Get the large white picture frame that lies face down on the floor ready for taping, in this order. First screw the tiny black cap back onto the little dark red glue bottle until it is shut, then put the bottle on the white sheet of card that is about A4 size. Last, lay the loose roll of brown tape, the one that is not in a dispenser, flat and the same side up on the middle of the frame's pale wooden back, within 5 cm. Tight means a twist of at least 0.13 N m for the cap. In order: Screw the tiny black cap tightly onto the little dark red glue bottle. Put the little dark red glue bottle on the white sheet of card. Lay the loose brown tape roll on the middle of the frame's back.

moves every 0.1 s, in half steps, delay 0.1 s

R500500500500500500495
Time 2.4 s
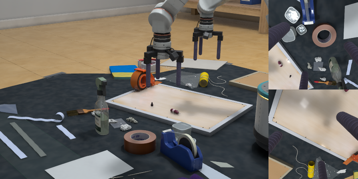C518 R588624735500600500422500437116e669513708 L528621622500600500423500437116e594488599

R497506497500504500500 L499502502500494500500
R490516494500512502483 L497506507500486500487
R478530487501526504500e481518496 L495510515500472500500
R464546479501542506482e474532502 L493514524500456500476
R453560474502552508500e463542492 L491520531500442500500
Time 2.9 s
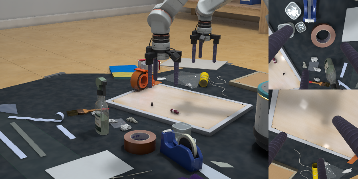C518 R584629733499600500414499449094e667515707 L527623624500600500434500425098e593489603

R448568469500560508500e455548482 L488524536500434502500
R457554475500550508500e468542495 L490518529500448502500
R479526490501524504500e494526520 L495508513500476500500
R496504499e512512534
Re517510539
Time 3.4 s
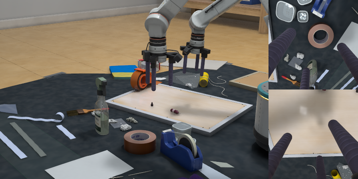C518 R574641727495600502401495485081e659526707 L525627631500600499470500405091e591493617

R502502500500500502500e517514539
Re517516537
Re515518538 L502500500
R500500500e514520536
Re514524536
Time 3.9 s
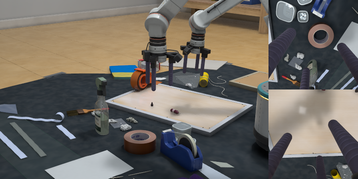C518 R574641727494600502401494485081e663529717 L525627631500600500470500405091e591493616

Re514526536
Re514528534
Re514532534
Re514534534
R493510496500508502483e503534522 L499502504500490500487
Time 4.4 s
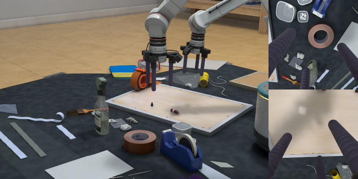C518 R574641727494600502401494485081e668539729 L525627631500600500470500405091e591493616

R470540484501536504500e473536488 L492514520500460500500
R448568471501560506472 L487524534500436500474
R441578466502568510500 L487526540500428500500
R441574466503568512496 L487524540500426502486
R441574468502568510500e444558435 L487526540500426502500
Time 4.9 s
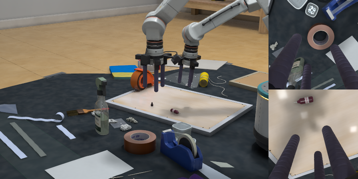C518 R563656721491599506405490529049e658547721 L522632638500600500518499402060e591498627

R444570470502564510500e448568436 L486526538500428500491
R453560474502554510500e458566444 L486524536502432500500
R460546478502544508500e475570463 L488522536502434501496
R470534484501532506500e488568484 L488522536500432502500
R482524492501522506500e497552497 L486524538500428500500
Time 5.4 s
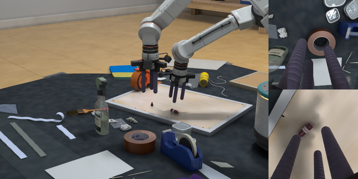C518 R551672714490599512432484572048e646565706 L518638649500600500576500435040e590508642

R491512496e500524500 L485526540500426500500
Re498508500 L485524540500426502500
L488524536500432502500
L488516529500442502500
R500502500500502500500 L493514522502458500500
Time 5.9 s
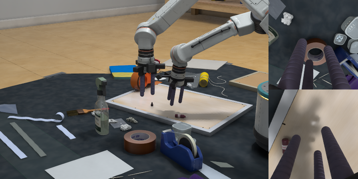C518 R549674713489598513438483576048e646572705 L514645659500600499600500497040e591519654

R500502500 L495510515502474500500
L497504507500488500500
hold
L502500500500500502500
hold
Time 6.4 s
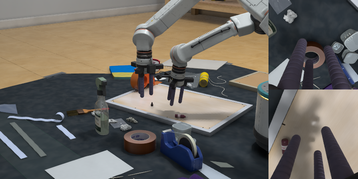C518 R549674713489599513438483577048e646573705 L513647662500600500599500514040e590523656

hold
R502500491500490500500
R503500479500478500500
R506500462500462500500
R509500449500448500500
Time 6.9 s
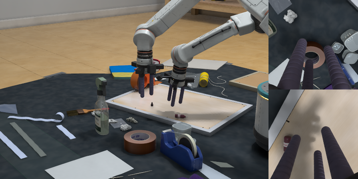C518 R550674708487599512426483565048e646570706 L513647662500600500599500514040e590522656

R512500444500442502500e512482524
R512500444500442500500e511492520
R507500457500456500500e507500513
R504500472498472500500e504504509
R503502487498486500500e501502504
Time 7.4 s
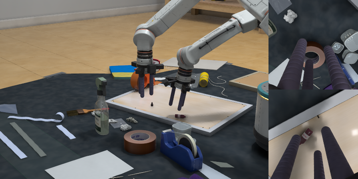C518 R552674696483598506406482529048e648567710 L513647662500600500599500514040e590522656

hold
hold
hold
R502512500
R501524498500500500491
R500536498
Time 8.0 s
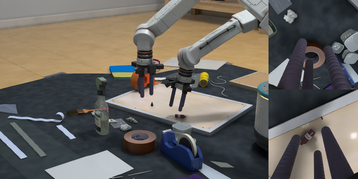C518 R552676695483598504405482525048e648569710 L513647662500600500599500514040e590522656

R496542501
R494538501
R496528501500500500489
R498518500
hold
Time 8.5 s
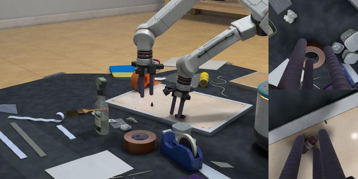C518 R551685695484599504405483525028e647576707 L513647662500600500599500514040e590522656

R500502500
R500502500500500502486
hold
hold
hold
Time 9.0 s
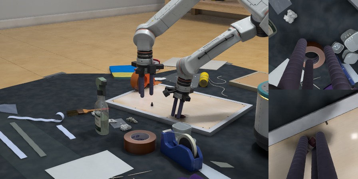C518 R551685695483598504405483525020e647576707 L513647662500600500599500514040e590522656

hold
R500502500500500500504
hold
hold
hold
hold
hold
hold
hold
hold
hold
hold
hold
hold
hold
hold
hold
hold
hold
hold
hold
hold
hold
hold
hold
hold
hold
hold
hold
hold
hold
hold
hold
hold
hold
hold
hold
hold
hold
hold
hold
hold
hold
hold
hold
hold
R500502500500500500490
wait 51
R500500500
R500498500
R500484500e507494511
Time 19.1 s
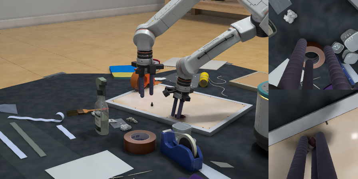C518 R551685695483599504405483525020e647576707 L513647662500600500599500514040e590522656

R500464500
R500456502
R500460502
R500474500
hold
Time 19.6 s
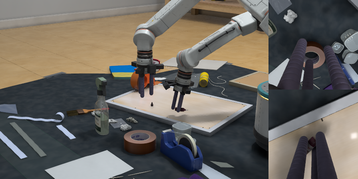C518 R551676696483598504405483525020e648570709 L513647662500600500599500514040e590522656

hold
hold
hold
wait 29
R502498500496504501500
R506494499490510502500
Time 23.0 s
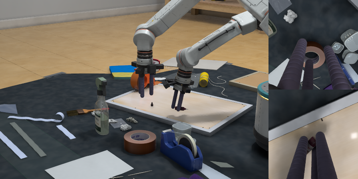C518 R551676695483599504405483525020e648569709 L513647662500600500599500514040e590522656

R512490497482518504500
R515488494474526504500
R519484494466532504500
R521482495462536505500e544504564
R521480495461538507500
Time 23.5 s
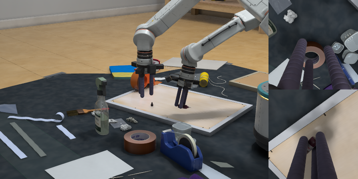C518 R556672694478596484416490554020e656567722 L513647662500600500599500514040e590522656

R521480493459538508500
R521478493458538506500
R521478495460538505500
R519478495460538505500
R518478496460538505500e548496540 Le500502500
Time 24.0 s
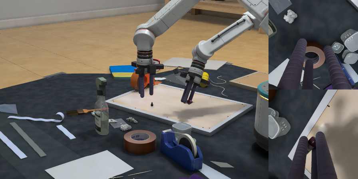C518 R561665693462584460442512581020e670567738 L513647662500600500599500514040e590522656

R519478495460538505500e543488533
R518476498461538507500e549498536 L501502504
R518478500461538507500e554510537 L503508520502500501500
R520480499461538507500 L507516539505500503500
R520478499463538507500 L512524563505500505500
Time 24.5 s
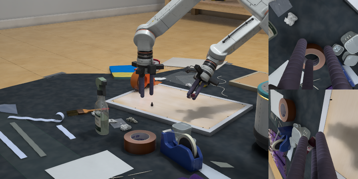C518 R566660692443566451470539587020e680565746 L514648665499600501599501514040e590523657

R518476500463538507500 L515530583508500506500
R517478502461538507500 L516534597508500506500e520536532
R517478502461538507500 L517538601510500506500e522540534
R519476504461538507500 L520538602510500508500
R519476504461538507500 L517536601510500508500
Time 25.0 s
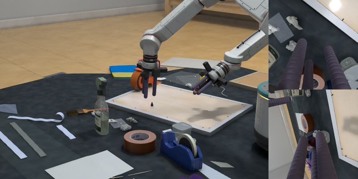C518 R572652693421543457500571571020e703581755 L518658692493599509599506514040e596533666

R519478504461538507500 L518538603510500508500e507536521
R520478506463538509500 L517538601510500508500e502536516
R520478508463538509500 L517536601510500508500e504542518
R520478506461538507500 L517536601510500508500e502544516
R522478505461540507500 L515532593510500508500
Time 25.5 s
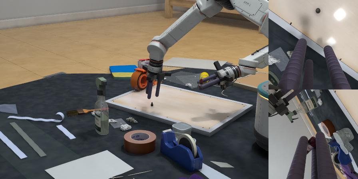C518 R577647695407528474515590541020e718600755 L523667718487598516598510515040e597542671

R522480507463540509500 L512528579510500506500
R520482508467536508500 L509520555507500504500
R515484505471530507500 L504512534505500503500
R511490504479522505500 L502506516
R506494501486514503500 L501502504502500501500
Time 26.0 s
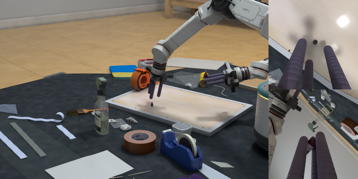C518 R582642697402519498518598504020e730620745 L525673734484596521598513516040e599552674

R504498499 L499498502
hold
hold
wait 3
R499502496
hold
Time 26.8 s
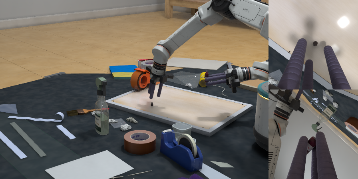C518 R583641697402518501518598500020e731624743 L525673734483596522598514516040e599552674

hold
hold
hold
L499512502
L497524505500500500492
L495536505
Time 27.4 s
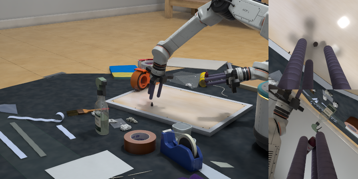C518 R583641696402518501518598500020e731624743 L525675735483596522598514516040e598553674

L494540508
L494538508
L493530506500500500493
L495520505
L499514502
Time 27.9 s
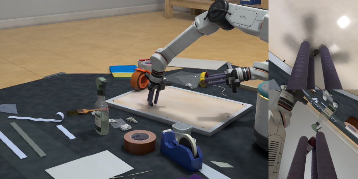C518 R583641696402518501518598500020e731624743 L523684737483596521598513516025e595565674

hold
L500502500
hold
L500502500500500502492
hold
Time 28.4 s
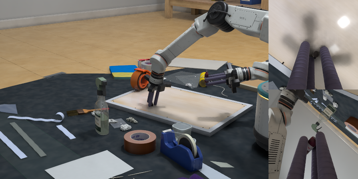C518 R583641696402518501518598500020e731624743 L523685737483596521598514516025e595565674

hold
hold
L500500500500500500483
hold
hold
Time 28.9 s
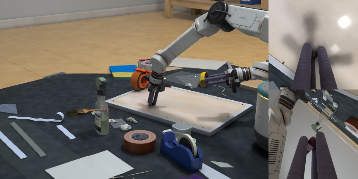C518 R583641696402518501518598500020e731624743 L523685737483596521598514516016e595565674

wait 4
L502490500
L502478500
R500500500 L502462500
L501454496
L501458496
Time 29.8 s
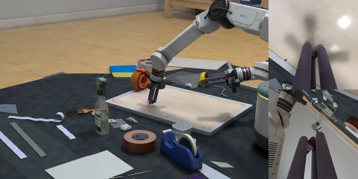C518 R583641696402518501518598500020e731624743 L523681737482596522598514516016e596561675

L501472498500500498500
L502486500
hold
hold
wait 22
R493502496 L503490493
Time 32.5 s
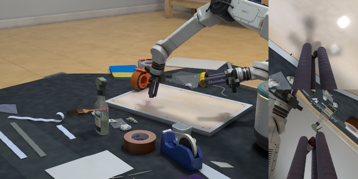C518 R583641697402518501518598500020e731624743 L524674736483596521598514516015e597555674

R484502491 L507478486
R473500488 L515462476e504444489
R459500483500502500500 L524452462500498500500e511426485
R447500475 L529440448e517410477
R438502471 L537438438e517404467
